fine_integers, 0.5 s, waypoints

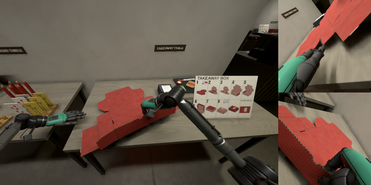R 431 -82 945, -3 -3 -100, 78 62 -4, 0, tips 17 42 124, 21 54 127, 5 51 124, -11 46 120, -27 48 108. L 510 396 791, 13 -25 -96, -45 85 -29, 30, tips 56 -104 75, 27 -144 97, 4 -153 102, -18 -145 97, -40 -123 85. Base. Head -5 35. Camera 118 -7 1368, 77 -7 -63, -9 -100 1
43054,-8206,94479,-13588,-28136,575,0,1695,4155,12357,2108,5422,12673,474,5110,12432,-1136,4643,12035,-2737,4764,10845,51004,39559,79126,-7300,29558,-4330,2986,5583,-10356,7452,2677,-14350,9679,413,-15334,10181,-1768,-14493,9738,-3967,-12255,8510,0,0,0,-858,6120

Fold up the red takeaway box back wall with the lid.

43104,-8062,96420,-12046,-28731,959,0,1593,7752,10258,1810,2316,11069,474,4813,12333,-1080,4265,11841,-2680,4687,10867,52284,37844,75733,-7050,29526,-4600,3007,5593,-10350,7454,2649,-14331,9632,413,-15314,10230,-1763,-14505,9725,-3964,-12257,8507,2,7,0,-856,6120
